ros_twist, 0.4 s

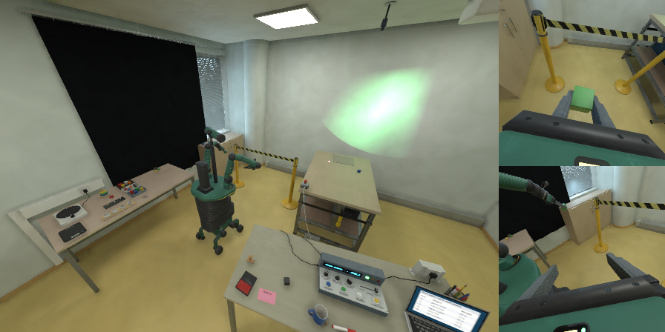R 361 -288 360, 39 78 -49, 89 -46 -3, 110. L 593 364 321, 68 -8 -73, -12 -99 0, 39. Base. Camera -1132 -1405 1377, 71 53 -47, 60 -80 0

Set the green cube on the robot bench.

right_twist: {linear: {x: 0.001, y: -0.003, z: -0.001}, angular: {x: 0.00, y: 0.00, z: 0.00}}
right_gripper: {position: 0.110}
left_twist: {linear: {x: 0.000, y: -0.003, z: 0.001}, angular: {x: 0.00, y: 0.00, z: 0.00}}
left_gripper: {position: 0.029}
cmd_vel: {linear: {x: 0.198, y: -0.168}, angular: {z: -0.408}}
